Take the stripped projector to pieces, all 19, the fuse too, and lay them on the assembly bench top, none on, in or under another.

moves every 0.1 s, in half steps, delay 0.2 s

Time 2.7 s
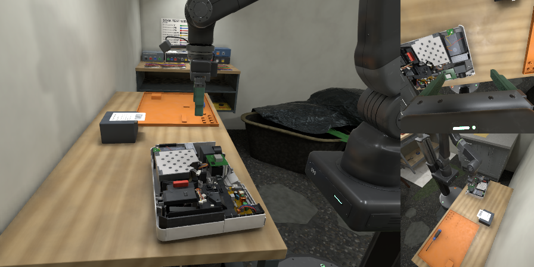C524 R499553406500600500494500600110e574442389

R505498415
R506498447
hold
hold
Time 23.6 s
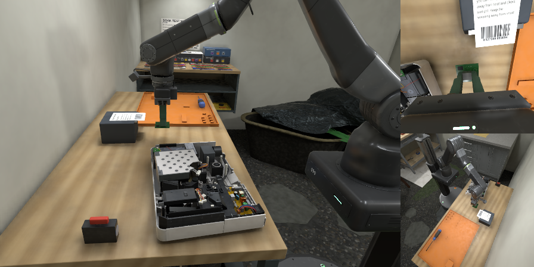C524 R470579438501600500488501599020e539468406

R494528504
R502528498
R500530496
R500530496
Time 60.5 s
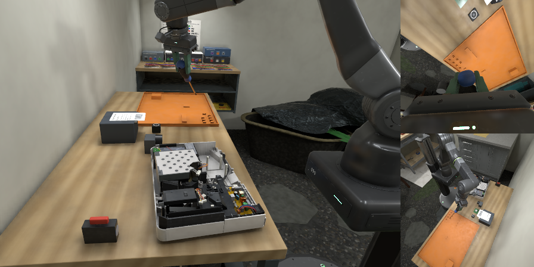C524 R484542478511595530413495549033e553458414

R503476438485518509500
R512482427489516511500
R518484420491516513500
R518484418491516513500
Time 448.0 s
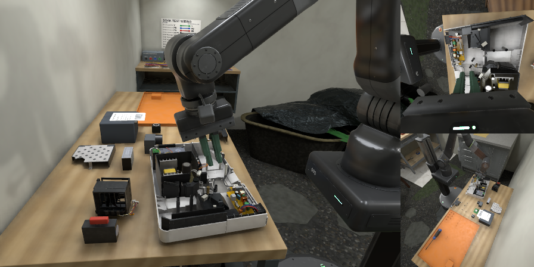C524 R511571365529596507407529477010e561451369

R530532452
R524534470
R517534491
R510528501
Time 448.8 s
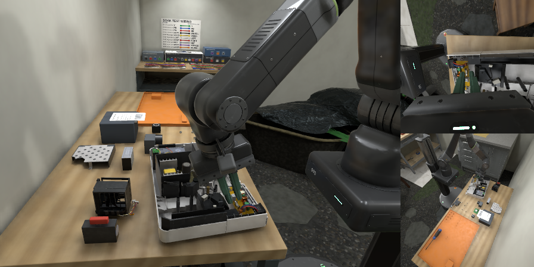C524 R521584352533594509409534477010e558456358

hold
R502502506
R505504510500498500500
R507506508
R506506504
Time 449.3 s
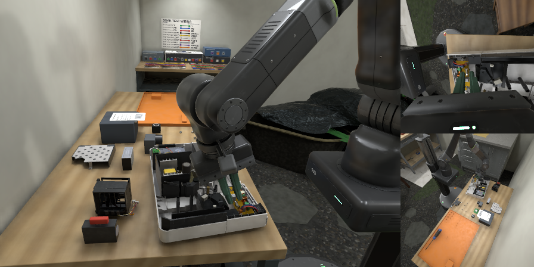C524 R521584353533594509409534477010e558456358

R504506502
R504506502
R504504502
hold
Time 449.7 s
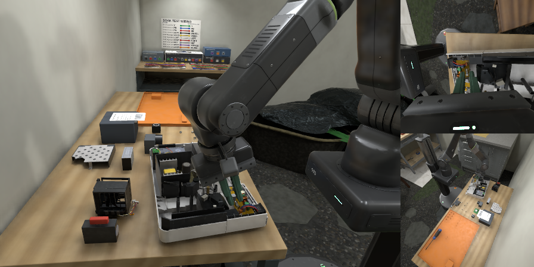C524 R521586354533594509409534477010e557457358

hold
hold
R500502504
R502506504
hold
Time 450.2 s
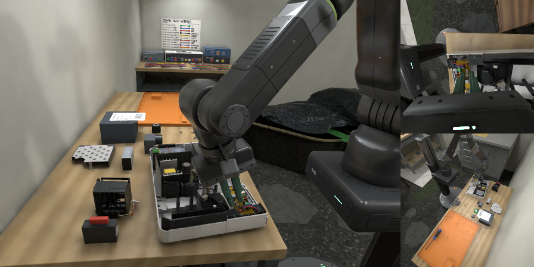C524 R522586354533594509409534477010e557457358

R502500502
hold
hold
R502502502
hold
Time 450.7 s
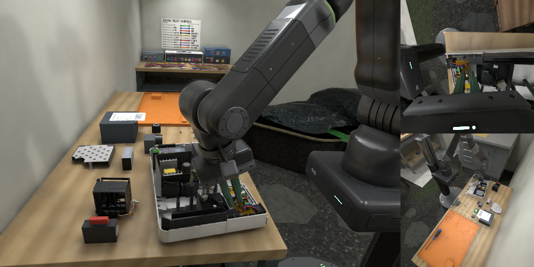C524 R522587354533594509409534477010e556457358

R502502502
R502500502
hold
hold
R504502502
hold
R504504504
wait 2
R504500502
R502496502
R502494500
R504494500
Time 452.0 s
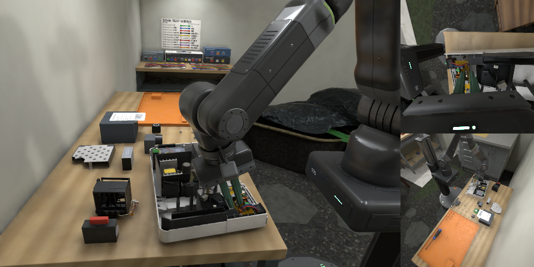C524 R522588354533594509409534477010e556458358

hold
hold
hold
R502500500
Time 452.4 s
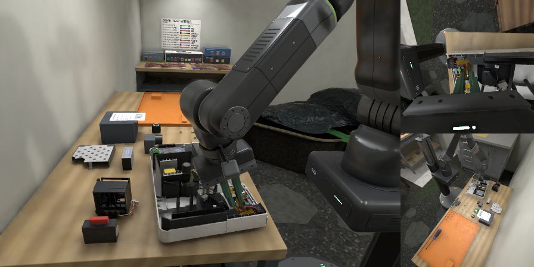C524 R522587354533594509409534477010e557457358

hold
R504502502
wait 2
R502496500494502498500
R500490500490504499500
R500488500486506497500
R500490500482506495500
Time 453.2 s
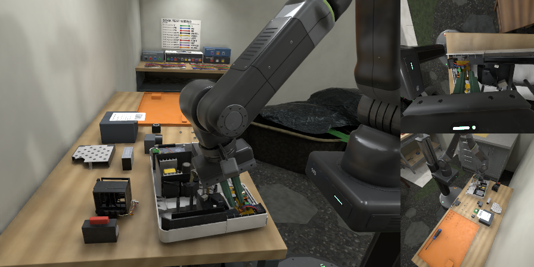C524 R522587354534594506409535476010e556457359

R498494500482506495500
R500496500482508495500
R500496498482508495500
R500496498482508495500
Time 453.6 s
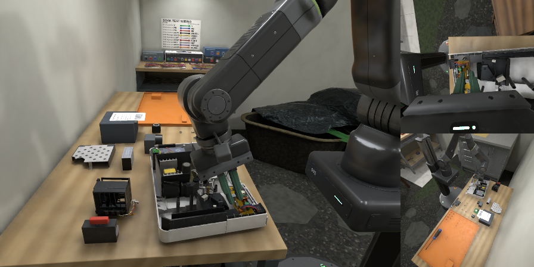C524 R522585353537593492409534476010e555456363

R502498498480508496500
R504500500480506496500
R504502502482506495500
R502504500484506495500
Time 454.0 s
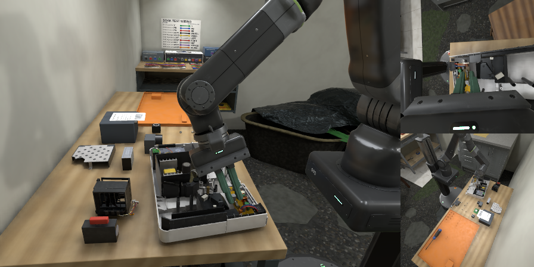C524 R521585353539589479409534477010e553457368

R502504500490504497500
R502500502496502500500
hold
R502498500
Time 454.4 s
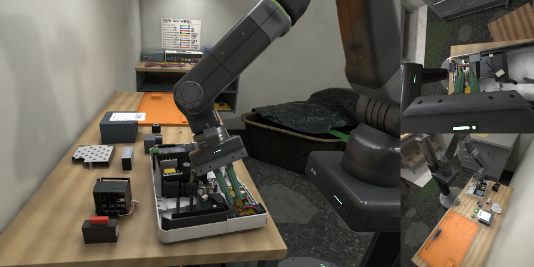C524 R522586353541585467409534476010e550458371

hold
R502502500
hold
R502504500
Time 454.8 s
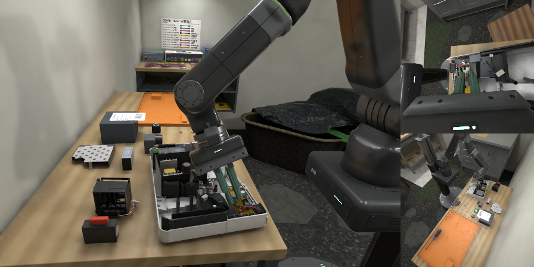C524 R522586353540585467409534477010e550458371

R502504500
R502502500
hold
hold
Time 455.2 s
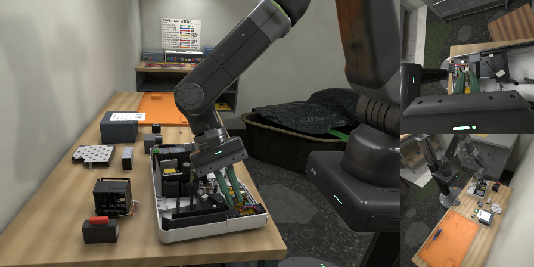C524 R522587353540585467409534476010e550459371

R504502502
hold
R504502502
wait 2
R502498500
R500494500500500498503
R500490498500500494503
R502492496499502488503
R504496494499502488503
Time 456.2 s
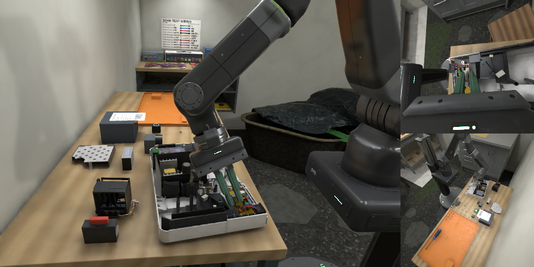C524 R522586353541585466409534476010e550459371

R504500496499502490495
hold
R502502500
R502502500500500500504
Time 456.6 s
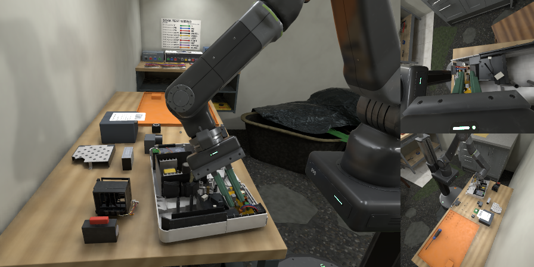C524 R522586351547581466412542478013e547461371

hold
hold
R502498502
hold
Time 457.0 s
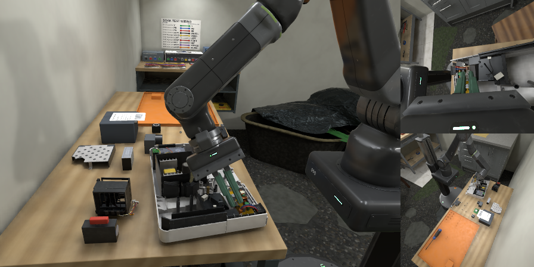C524 R522586351548581465412542478007e547461371

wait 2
R502500500
R502502500
R502502500
R504502500
hold
R502500500
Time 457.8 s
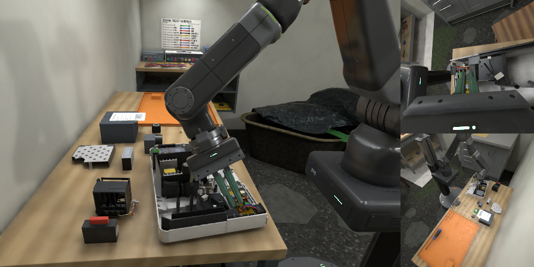C524 R522586351548581465412542478007e547461370

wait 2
R502500502
R502502502
R502502502
hold
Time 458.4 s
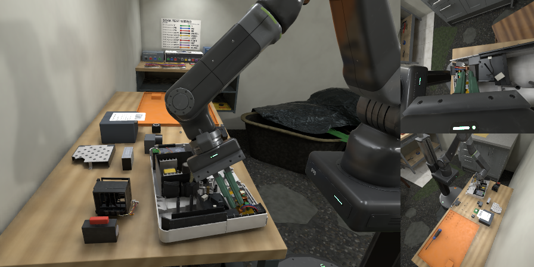C524 R522587351548581465412542478007e546461370

hold
R502500500
R502502500
hold
hold
hold
R502500500500500500494
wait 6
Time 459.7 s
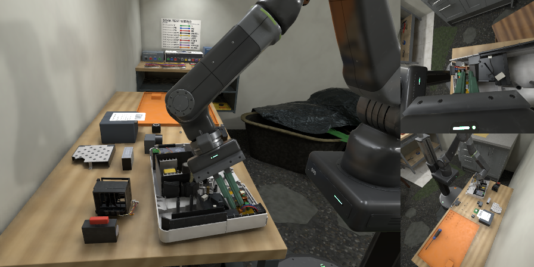C524 R522587351548581465412542478006e546462370

hold
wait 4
R504498500
R504496500
R504494502
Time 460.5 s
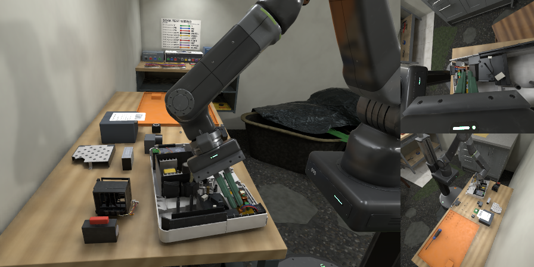C524 R522587351548581466412542478004e546462370

R504490502
hold
hold
hold
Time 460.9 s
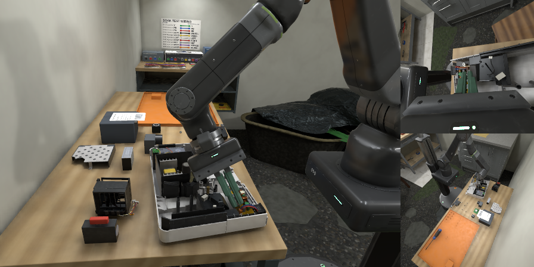C524 R523586351547581465412542478003e547461370

hold
R502496500500500500509
R502492500
R498488500
R496484500
R498482502
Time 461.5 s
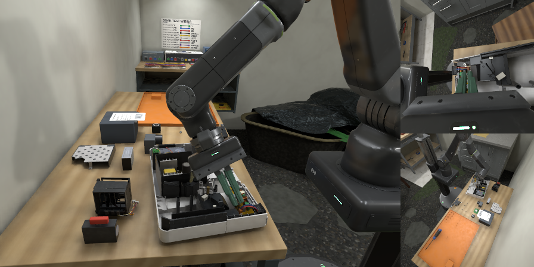C524 R523585351548581465412542478003e548460371

R500484506
R500490506
R500496502
hold
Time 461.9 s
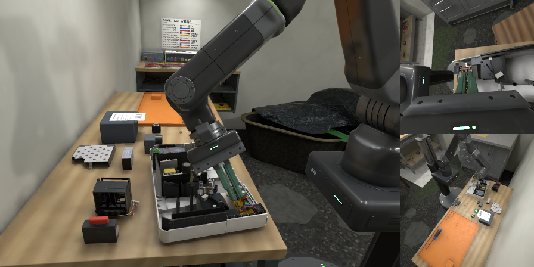C524 R522582352548581465412542478004e549459371

hold
R501484508
R498470520
R493460537498500502500
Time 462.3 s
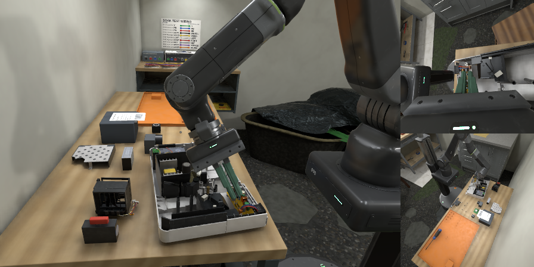C524 R522582352548581465412542478004e549459372

R490460549498502506500
R486474557497504512500
R485492563497504516500
R483500569497506518500
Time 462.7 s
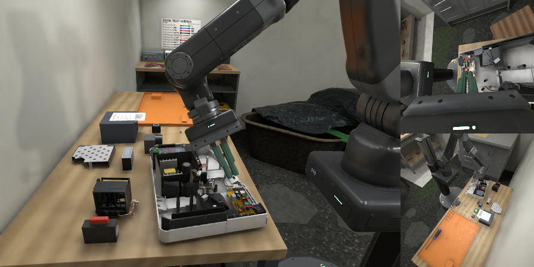C524 R520574359545582464411540478004e553455377

R482500574497506518500
R482498576497506518500
R482498574497506518500
R482498574497506518500
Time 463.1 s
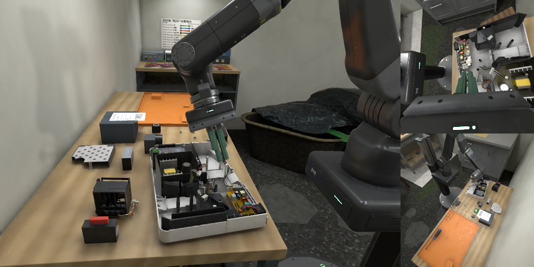C524 R515573376531586460405526481004e556452386

R482498574499506518500
R482498574499506518500
R480498574497506518500
R474500574497506516500
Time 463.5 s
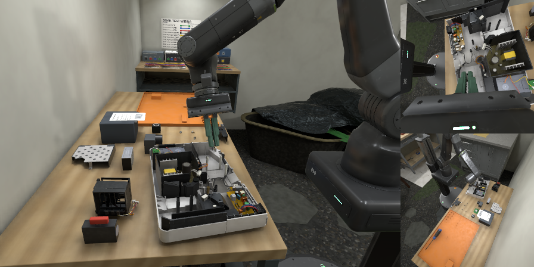C524 R511573392518589457402512486004e558451395

R469506571497506514500
R463512563499504510500
R458516557
R454520552
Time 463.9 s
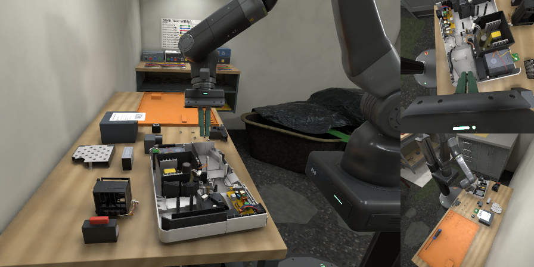C524 R504574408505589454401501490004e557452404

R452520550
R450520548
R450522548
R457534539
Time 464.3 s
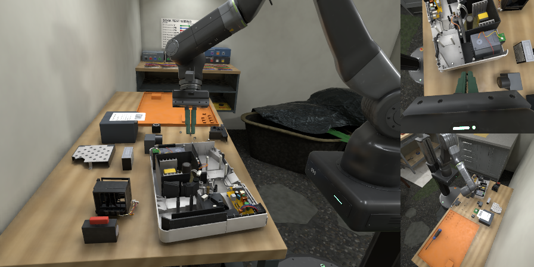C524 R495578419505589454401500490004e549460411

R468542531
R479544518
R490540507
R496532500
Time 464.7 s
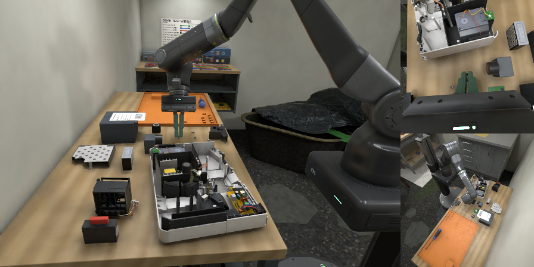C524 R484586429505589454401500490004e541470417

R498522500
R500510500
hold
hold
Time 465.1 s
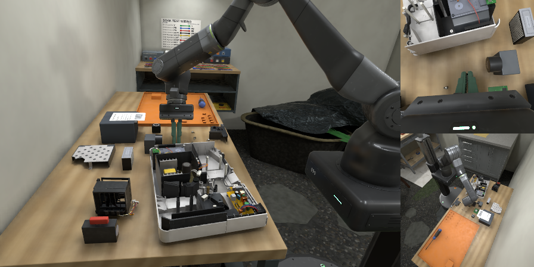C524 R483593429505589454400500490004e537476419

hold
hold
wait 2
R502498496
hold
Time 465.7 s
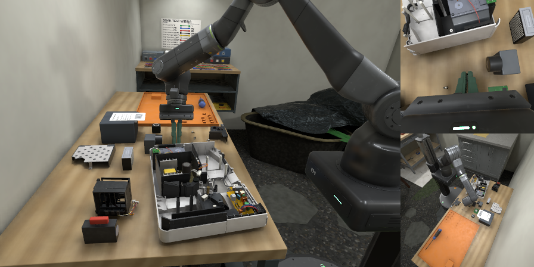C524 R483593429505589454400500490004e537476419

hold
hold
R502502498
R502504500
R502504500
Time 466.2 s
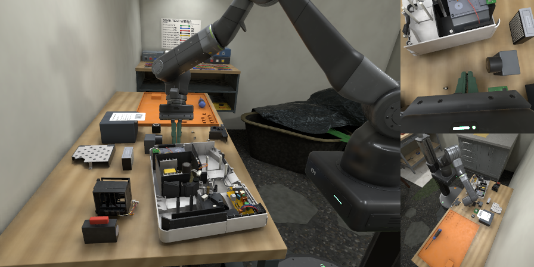C524 R483593429504589454400500490004e537476419

R502502498
R502502498
hold
hold
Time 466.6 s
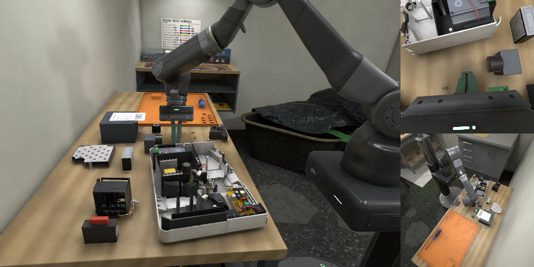C524 R483594429504589454400500490004e536476419

hold
R500502498
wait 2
R502500500
R502500500500500500515
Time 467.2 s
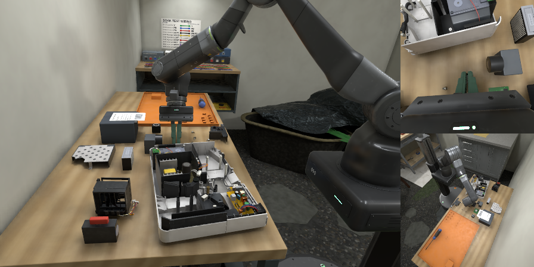C524 R483594429505589454400500490004e536477419

R502500500500500500506
hold
hold
hold
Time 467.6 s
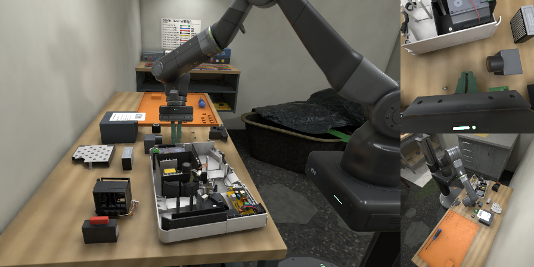C524 R483594429505589454401500490004e536477419

R504498498
hold
hold
hold
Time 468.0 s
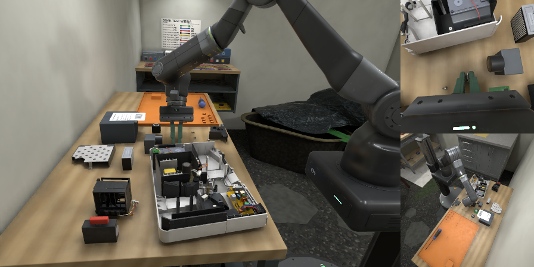C524 R483594429505589454400500490009e536477419

R500484498
R500466500502500500500
R501448508504500502500
R503440518508500501500
R509450537518500503500
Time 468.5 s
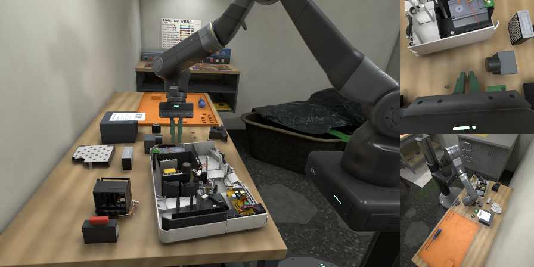C524 R483591429505589455401500490009e537475419

R510464557528500504506
R511476567532500504500
R512484571534500503511
R516486575534500501500
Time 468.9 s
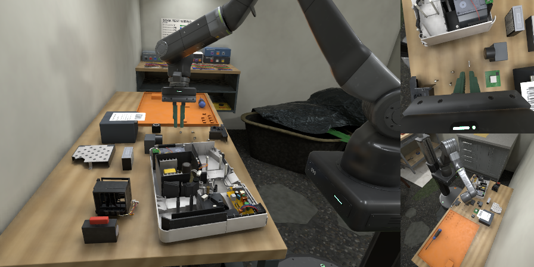C524 R484581438503594467400499490009e543467417

R516484575534500503506
R516484573536500503500
R515482569536498503505
R513482569534498503500
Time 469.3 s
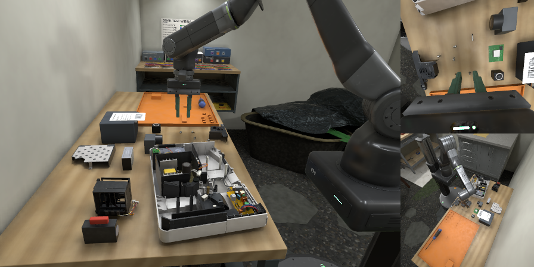C524 R487577456500600494400500490026e547463417

R513482569534500503506
R513482569534500503500
R514480571534500503505
R514484573536500503500
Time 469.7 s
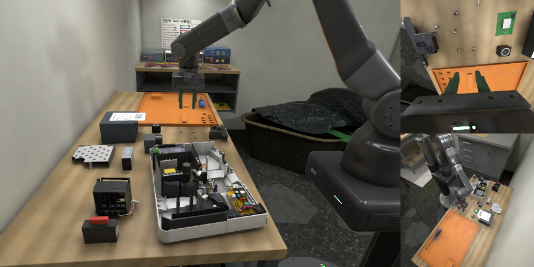C524 R489573472498598520401500489037e550461417

R514490573536500503506
R516496573535500505500
R518500573535500505500
R518506571534500503500
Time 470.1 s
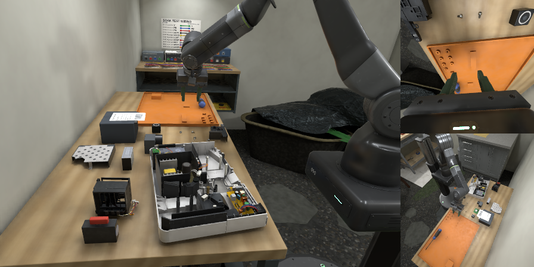C524 R492571488495590544401500489048e552460419

R519512569534500503500
R519512569534500503500
R519510569535498505500
R517510569535498505500
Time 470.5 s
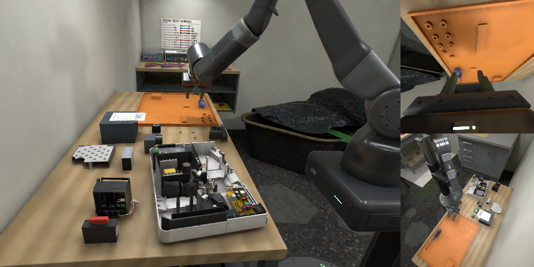C524 R495572502494577563401500490048e551464426

R517508569534500503500
R519508569532500504500
R519512567528498504500
R517518565518498503500
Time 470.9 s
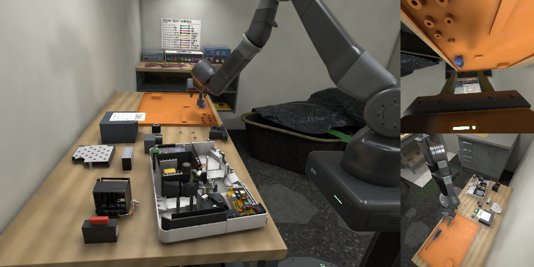C524 R499575520492557582401501489048e551470437

R515524561
R512528549
R507530536
R504526526
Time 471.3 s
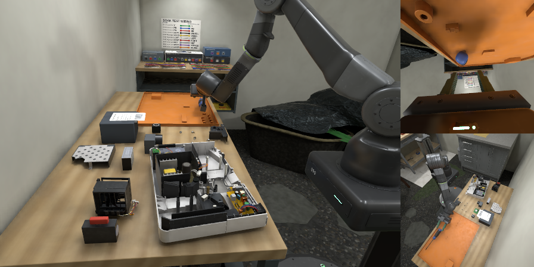C524 R502580534490547588401500489048e552479449

R503520518
R505510510
hold
hold
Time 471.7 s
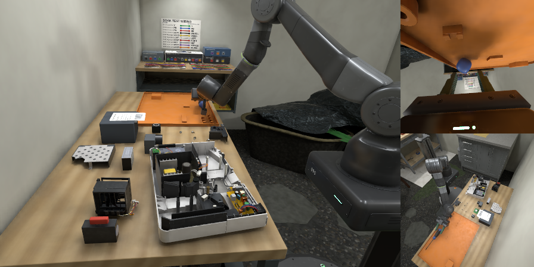C524 R503585539490547588401500489048e552485454

hold
R502506502500502500500
R502512506500504500500
R505516508
R507514508500504500500
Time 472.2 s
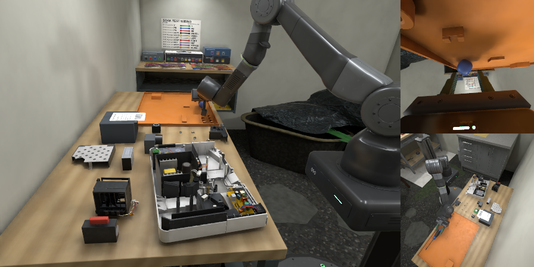C524 R503586540491547588401500489048e552486455

R505512508
R502510506
R502510506
R502512504
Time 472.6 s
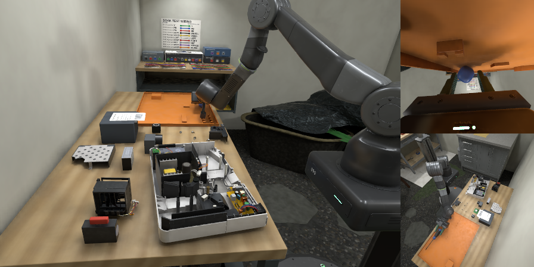C524 R503590542493548588400500492048e551490457

hold
hold
hold
R504498502502502502500
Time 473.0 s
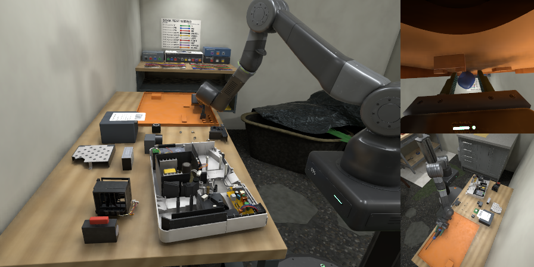C524 R503592543493547588400500492048e550492458

R504498506502504502460
R504498504500504500460
R502496500500500500460
R502496498500500500460
R502496498500500500490
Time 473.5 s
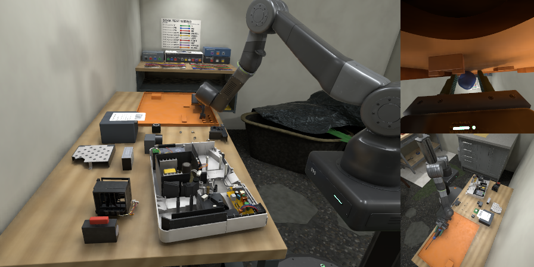C524 R504592544495547588400500494045e550492458

R500496498500500500490
R502496498500500500490
hold
hold
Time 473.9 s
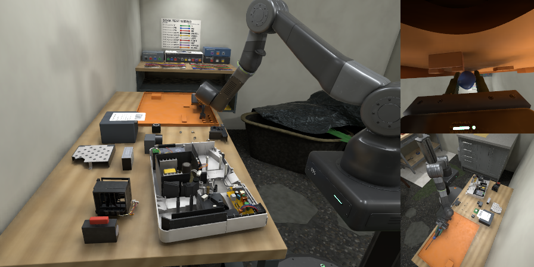C524 R504592544494547588400500494033e550492458

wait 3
R502482496
R501462492
R501444486
R502432480
